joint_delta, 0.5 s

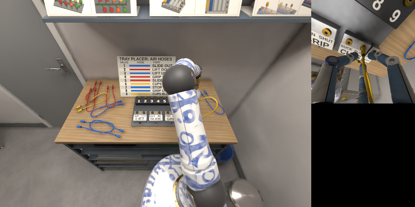R joints -25 45 -44 93 23 64 66, 514 -79 100, -18 -12 -98, -1 -99 13, 27, tips 0 -21 146, 19 11 146, -19 10 147. Torso joints 593. Base. Head 0 50. Camera 18 151 733, 64 0 -77, 0 -100 0

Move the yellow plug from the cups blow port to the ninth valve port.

R491452480471470567510499t500500500i500500500m501500500 B500500500
